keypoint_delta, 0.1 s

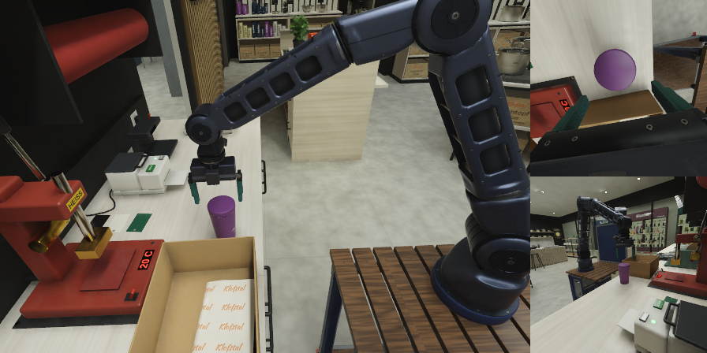R -147 501 616, 0 100 0, 100 0 6, 110. Camera 1586, -2 57 82, 100 3 0

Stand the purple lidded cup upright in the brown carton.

R499533530
